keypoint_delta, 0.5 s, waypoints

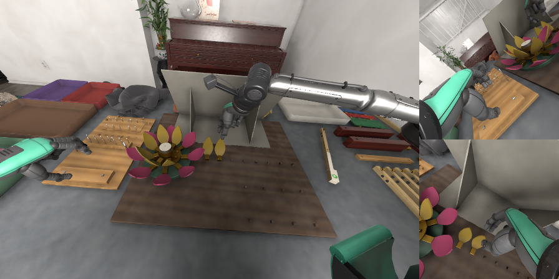R 65 327 369, -18 96 -20, 4 21 98, 25, tips 15 27 124, 24 66 126, 6 67 125, -10 40 66, -21 39 60. L -348 336 227, 15 91 39, -33 42 -84, 58, tips 15 -10 124, 24 -84 125, 6 -83 126, -10 -41 66, -21 -39 60. Base. Camera 432, 4 70 71, 100 -6 0

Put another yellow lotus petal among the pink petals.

R497557508500479463499492449t500500501i500500500m500500501r500500499l500500500 L500500500498502496501498504t500500500i500499500m500500500r500500500l500499499 B500500500
